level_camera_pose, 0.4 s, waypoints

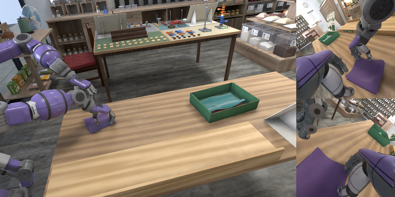R -281 628 720, -6 100 -3, 88 7 47, 45, tips 15 17 124, 21 78 125, 4 77 125, -13 77 122. L -381 546 820, 6 99 -11, -99 7 12, 44, tips 15 -17 125, 21 -76 126, 4 -77 125, -13 -77 121. Base. Camera 658, -4 57 82, 100 7 0
R430657430494600497588507547045t500500500i500500500m500500500r500500500 L405637455506599489401507512044t500500500i500500500m500500500r500500500 B500500500

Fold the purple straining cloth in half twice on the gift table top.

R422648421501600500588499547044r500499500
